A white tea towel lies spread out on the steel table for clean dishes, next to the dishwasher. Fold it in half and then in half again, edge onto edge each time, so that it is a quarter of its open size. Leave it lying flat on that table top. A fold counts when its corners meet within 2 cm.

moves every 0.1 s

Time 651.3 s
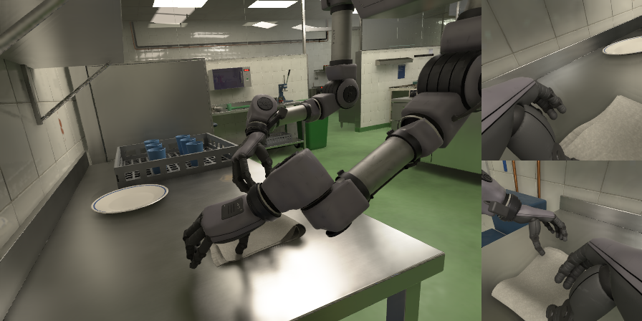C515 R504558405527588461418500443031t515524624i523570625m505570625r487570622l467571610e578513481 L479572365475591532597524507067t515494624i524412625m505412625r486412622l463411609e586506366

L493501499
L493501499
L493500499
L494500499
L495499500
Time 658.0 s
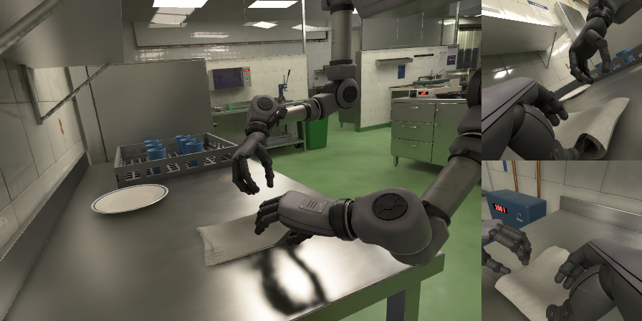C515 R504558405527588461418500443031t515524624i523570625m505570625r487570622l467571610e578513481 L510570372456576547568563462041t515481625i523425626m505425625r487425622l466424609e608512365

L500502502
hold
hold
hold
L499500503
L498500506
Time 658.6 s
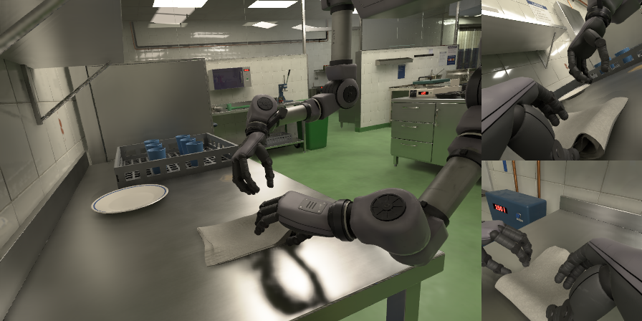C515 R504558405527588461418500443031t515524624i523570625m505570625r487570622l467571610e578513481 L510570373456576548568563462041t515481625i523425626m505425625r487425622l466424609e607511366

L497500508
L497500507
L497500505
L497500505
L496500505
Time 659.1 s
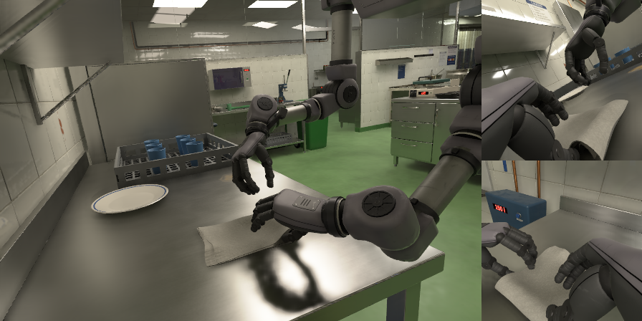C515 R504558405527588461418500443031t515524624i523570625m505570625r487570622l467571610e578513481 L508570376456576548568563462041t515481625i523425626m505425625r487425622l466424609e606512368

L495500505
L494500504
L493499503
L490499501
L488499498500499500500
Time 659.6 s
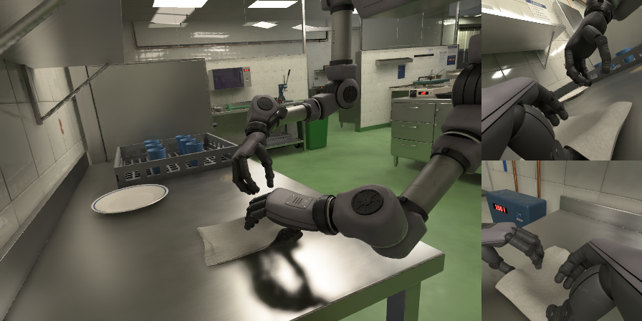C515 R504558405527588461418500443031t515524624i523570625m505570625r487570622l467571610e578513481 L505570378456576548568563462041t515481625i523425626m505425625r487425622l466424609e603511368

L488500497500498500500
L491500498
L495500499
hold
hold
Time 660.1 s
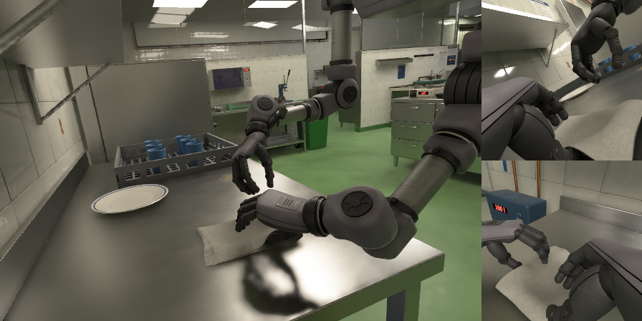C515 R504558405527588461418500443031t515524624i523570625m505570625r487570622l467571610e578513481 L501570377455576547568563463041t515481625i523425626m505425625r487425622l466424609e599510368

hold
L501500500
L502499500
L503497500
L504496500
L503496500
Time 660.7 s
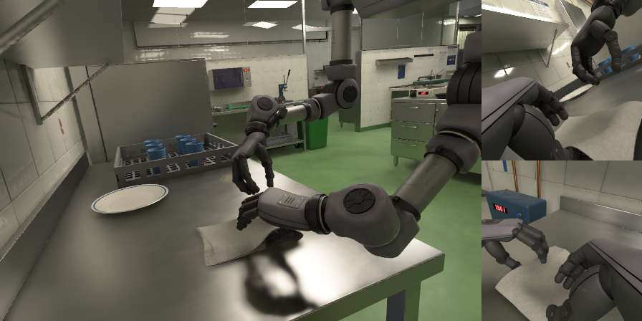C515 R504558405527588461418500443031t515524624i523570625m505570625r487570622l467571610e578513481 L502569377455576547568563463041t515481625i523425626m505425625r487425622l466424609e601511368

L502496501
L501495501
L501496501
hold
hold
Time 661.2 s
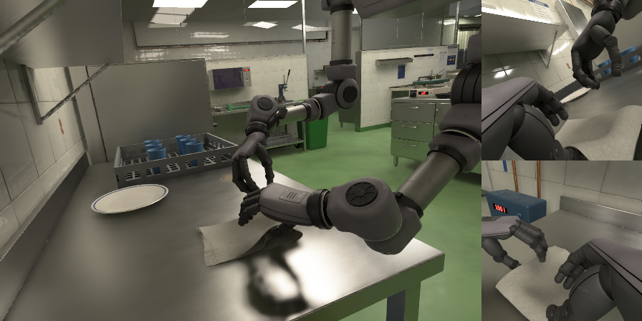C515 R504558405527588461418500443031t515524624i523570625m505570625r487570622l467571610e578513481 L502567377455576547568563463041t515481625i523425626m505425625r487425622l466424609e603511369

hold
L500499499
L500498498
L500497497
L500497496
L500498496
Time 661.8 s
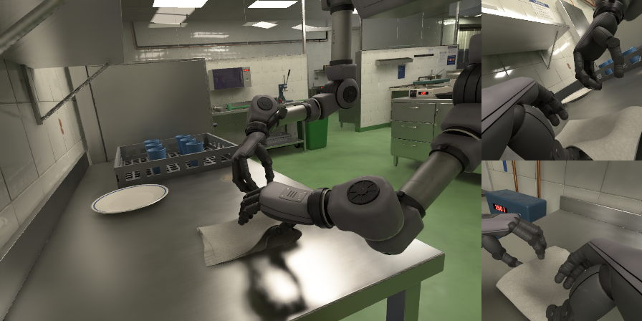C515 R504558405527588461418500443031t515524624i523570625m505570625r487570622l467571610e578513481 L502566376455576547568563463041t515481625i523425626m505425625r487425622l466424609e604511368

L500498497
hold
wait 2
L498500500
L495501500
L491501499500499500500
